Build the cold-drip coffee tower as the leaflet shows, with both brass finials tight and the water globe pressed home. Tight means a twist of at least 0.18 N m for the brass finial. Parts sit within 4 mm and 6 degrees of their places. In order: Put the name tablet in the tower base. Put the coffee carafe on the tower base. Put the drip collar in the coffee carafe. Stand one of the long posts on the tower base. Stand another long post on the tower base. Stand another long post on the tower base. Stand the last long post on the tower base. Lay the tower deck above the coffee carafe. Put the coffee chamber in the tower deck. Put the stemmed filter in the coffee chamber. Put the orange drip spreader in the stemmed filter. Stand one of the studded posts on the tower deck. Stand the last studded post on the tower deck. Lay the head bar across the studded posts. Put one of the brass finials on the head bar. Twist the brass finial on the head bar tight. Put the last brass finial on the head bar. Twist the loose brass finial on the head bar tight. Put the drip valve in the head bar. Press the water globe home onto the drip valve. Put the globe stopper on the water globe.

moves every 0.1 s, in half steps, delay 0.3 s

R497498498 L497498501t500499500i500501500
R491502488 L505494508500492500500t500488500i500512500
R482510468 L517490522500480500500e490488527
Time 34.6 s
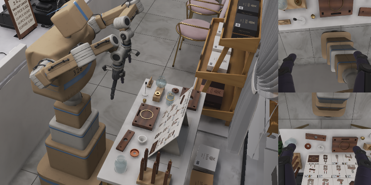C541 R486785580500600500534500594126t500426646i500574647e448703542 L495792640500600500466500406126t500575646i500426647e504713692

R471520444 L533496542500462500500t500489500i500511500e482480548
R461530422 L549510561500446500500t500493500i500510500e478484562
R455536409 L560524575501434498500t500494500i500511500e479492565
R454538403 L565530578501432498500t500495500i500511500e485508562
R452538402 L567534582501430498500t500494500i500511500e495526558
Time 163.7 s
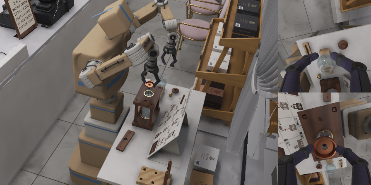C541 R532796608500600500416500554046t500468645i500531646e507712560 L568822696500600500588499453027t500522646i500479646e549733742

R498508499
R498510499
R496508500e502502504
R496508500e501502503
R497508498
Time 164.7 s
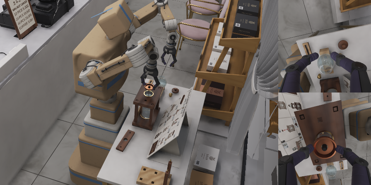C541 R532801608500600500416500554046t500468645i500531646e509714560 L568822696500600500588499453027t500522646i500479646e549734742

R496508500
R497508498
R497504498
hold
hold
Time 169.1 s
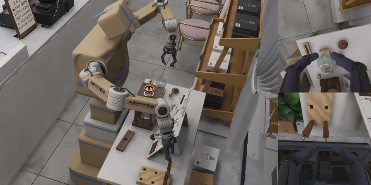C541 R557818492524597492531500595034t500474646i500525646e488739509 L568822696500600500588499453027t500522646i500479646e549733743

hold
R499498502
R500496504
hold
R500496504
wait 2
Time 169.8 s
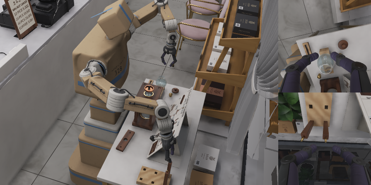C541 R558818493524597492531500595034t500474646i500525646e488739509 L568822696500600500588499453027t500522646i500479646e549733743

hold
R496518502500502500500
R496540502
R497554501
R497554501t500504500i500496500
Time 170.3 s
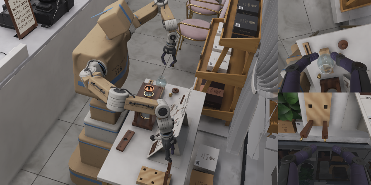C541 R558819493525597492531500595034t500474646i500525646e488739509 L568822696500600500588499453027t500522646i500479646e549733743

R497544501t500508498i500488497
R496530502t500503500i500497500
Rt500510497i500486496
R496502502t500498501i500503502
Rt500498501i500504501
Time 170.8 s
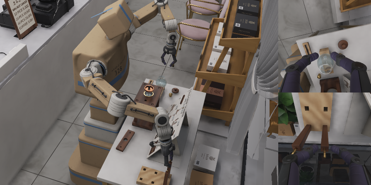C541 R558832493524597492531500595023t500480645i500519645e489745508 L568822696500600500588499453027t500522646i500479646e549733743

Rt500502500i500497500
Rt500517493i500476489
Rt500528486i500460477
Rt500502500i500497500
Rt500513495i500481492
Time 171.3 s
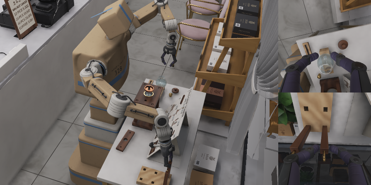C541 R558833493524597492531500595014t500484645i500514645e489747508 L568822696500600500588499453027t500522646i500479646e549733743

Rt500525488i500466480
Rt500529483i500461473
Rt500529483i500460473
hold
Rt500528484
hold
R497494501
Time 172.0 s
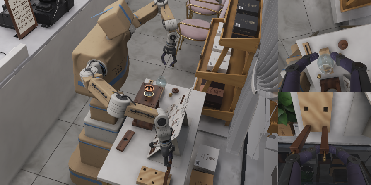C541 R558833493524597492531500595011t500486644i500513645e489747508 L568822696500600500588499453027t500522646i500479646e549733743

R497478501
R496458502
R498442503
R498430503
R495412509500498500500
R489394517500494500500
R480392532499488502500e486438515
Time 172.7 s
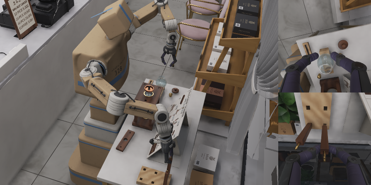C541 R558824494525597492531500595011t500486644i500513645e488743508 L568822696500600500588499453027t500522646i500479646e549733743

R473398551501482503500
R464412569501476503500
R457426584502470501500e462452505
R450446592500466500500e458452507
R447454601502462501500e460456508
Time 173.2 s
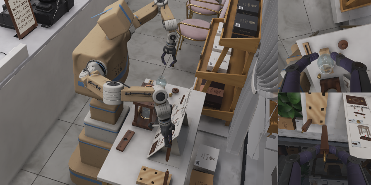C541 R554799502525597494522500598011t500486644i500513645e483730509 L568822696500600500588499453027t500522646i500479646e549734743

R448460602501462503500e471466508
R451460602501462503500e479470511
R455460604501462503500e481464519
R457458607503460502500e487462525
R463458609503460502500e497464528
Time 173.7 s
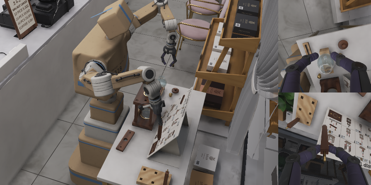C541 R542786526526596501491501600011t500486644i500513645e472719510 L568822696500600500588499453027t500522646i500479646e549733742

R469458610502460501500
R475460612502460501500
R482458613503458502500
R489460613502460504500
R495458615502460501500
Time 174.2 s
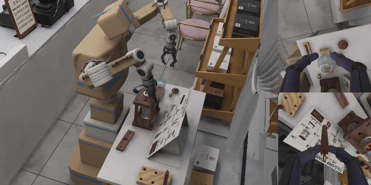C541 R533776553524597510458501591011t500486644i500513645e469710516 L568822696500600500588499453027t500522646i500479646e549734742

R499460615502460501500
R505460614502460501500
R510460612502462501500
R513460612503462499500
R513466612503462499500
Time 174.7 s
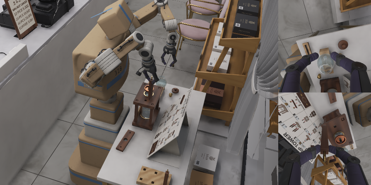C541 R531766582518597517430501571011t500486644i500513645e476701529 L568822696500600500588499453027t500522646i500479646e549734742

R513478609503462499500
R512510602503464499500
R511544589503470499500e546516559
R508574559501480498500
R501586529501490498500
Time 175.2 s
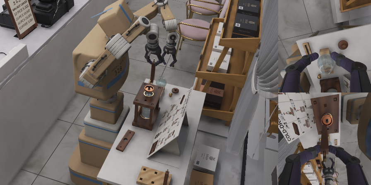C541 R535758611511597522410500543011t500486644i500513645e486696551 L568822696501600500588499453027t500522646i500479646e549734742

R497576508
R496554500
R497524498503500499500
R497506498
R497498498501500498500
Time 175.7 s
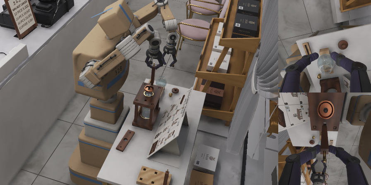C541 R537777622507597524405500531011t500486644i500513645e497702559 L568822696500600500588499453027t500522646i500479646e549734742

R497498498
hold
hold
hold
R498498496
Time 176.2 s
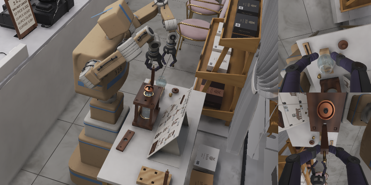C541 R537779622508597525405500531011t500486644i500513645e499704557 L568822696500600500588499453027t500522646i500479646e549734742

R496498495
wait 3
R497500498
R497504498501500503500
R497508498
R497508498
R497506498
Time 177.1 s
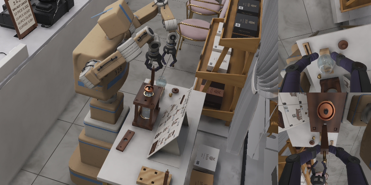C541 R536779622508597524405500531011t500486644i500513645e499704557 L568822696500600500588499453027t500522646i500479646e549734742

R497504498
R497504498
R497506498
R497506501
R497508501
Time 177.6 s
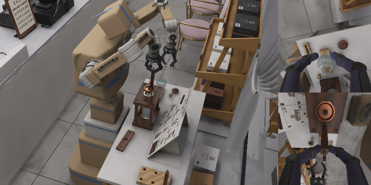C541 R536782622507597525405499531011t500486644i500513645e500705557 L568822696500600500588499453027t500522646i500479646e549734742

R497508498
R497508498
R497506498
R497506498
R497506498t500528485i500459472
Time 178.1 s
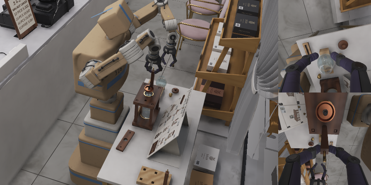C541 R536784622507597525405499531011t500486644i500513645e501706557 L568822696500600500588499453027t500522646i500479646e549734742

R497506498
R497504498
hold
hold
R498500499t500520490i500469482
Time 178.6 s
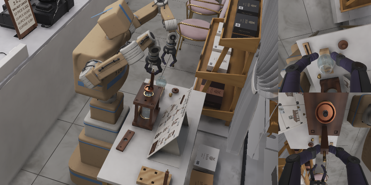C541 R536786622507597525405499531011t500486644i500513645e502707556 L568822696500600500588499453027t500522646i500479646e549734742

Rt500506498i500490497
Rt500499500i500501500
Rt500497500i500503500
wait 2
R496492500t500496500i500505500
R496472500t500495501i500506501
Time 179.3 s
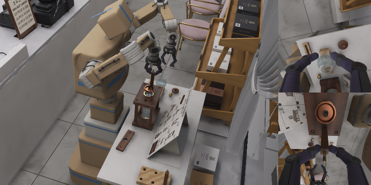C541 R536787622507597525405499531016t500483645i500516646e502708556 L568822696500600500588499453027t500522646i500479646e549734742

R497450498
R498436496t500497501i500504501
R497434489500504500500t500497501i500504501
R502444459500514500500
R507460424500522500500t500498500e466484456
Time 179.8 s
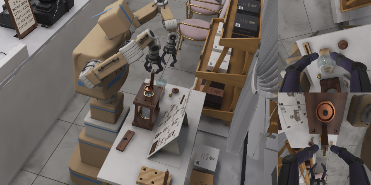C541 R536780622507597525405499531027t500478645i500522646e499704557 L568822696500600500588499453027t500522646i500479646e549734742

R508490399500530500500e471496437
R506512391500534500500
R506526391500534500500
R508532392497534501500
R508534392497534501500
